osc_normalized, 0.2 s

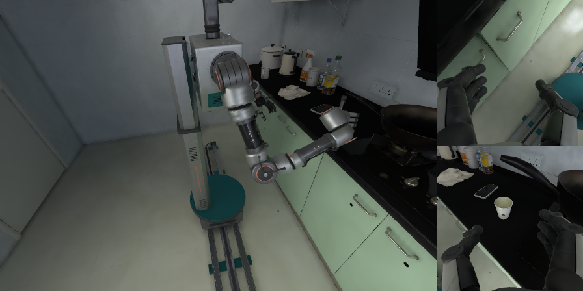R 611 -223 950, 71 57 -41, 66 -74 13, 101, tips 0 -60 145, 23 58 146, 0 58 146, -23 58 146. L 451 216 772, 43 -36 -83, -79 -60 -15, 88, tips 0 55 145, 23 -50 147, 0 -50 147, -23 -50 147. Base. Camera -85 -890 1422, 11 78 -61, 98 -18 -6

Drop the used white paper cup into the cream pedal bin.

[0.146, 0.195, -0.157, 0.011, -0.001, 0.022, -0.62, 0.000, 0.000, 0.000, 0.000, 0.000, 0.000, 0.000, 0.000, 0.000, 0.000, 0.000, 0.000, -0.056, -0.109, -0.120, 0.057, 0.061, -0.035, -0.27, 0.000, -0.022, 0.003, 0.000, 0.015, 0.000, 0.000, 0.015, 0.000, 0.000, 0.015, 0.000, 0.000, 0.000, 0.000]
